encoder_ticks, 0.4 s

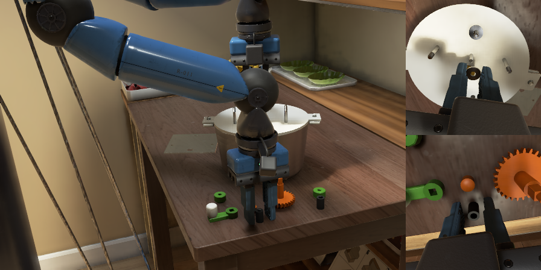R joints 13 -3 73 0 -70 -104, 375 -288 17, 0 0 -100, 100 1 0, 28. L joints -42 22 70 0 -91 -71, 445 -108 171, 0 -1 -100, -93 38 0, 19. Torso joints 845. Base. Camera 129 -961 447, 21 91 -36, 96 -25 -8
2201,2014,2876,2045,1254,864,28,1576,2294,2840,2050,1015,1245,19,845,0,0,2048

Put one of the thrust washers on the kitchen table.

2202,2014,2876,2045,1254,864,28,1678,2155,3060,2048,929,1212,0,845,0,0,2048
